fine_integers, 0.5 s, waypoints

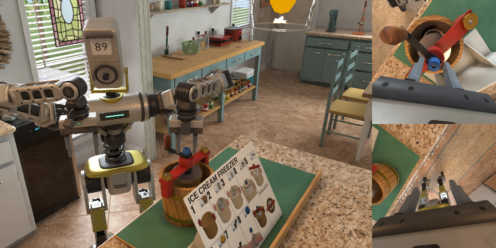R 397 -136 322, 0 0 -100, -9 -100 0, 69. L 425 201 281, 0 0 -100, 41 91 0, 44. Base. Camera 1357 -123 824, -86 30 -41, 33 94 0
39696,-13604,32214,-31335,1438,-21,6905,42464,20142,28129,6589,30676,33,4411,0,0,0

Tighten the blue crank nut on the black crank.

39674,-13613,32222,-31341,1414,-37,6905,42458,20119,28017,806,31377,38,4408,-1,-1,4
